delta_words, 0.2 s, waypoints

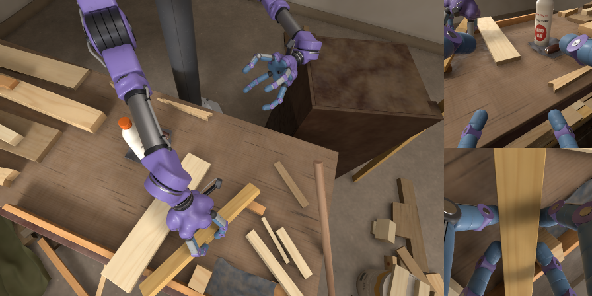R -33 697 34, 28 88 -37, -9 -36 -93, 59, tips 0 -40 178, 38 4 177, 4 38 177, -36 -4 178. L 146 598 526, -77 15 -62, -54 -66 52, 136, tips 0 77 179, 78 0 178, 0 -78 179, -78 0 179. Camera 1500, 3 90 43, 100 -3 0

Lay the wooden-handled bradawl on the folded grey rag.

R down 2 close 15t500513494i485484494m484485494r519516492 L right 0 tipaway 0t500500500i500500500m500500500r499500500
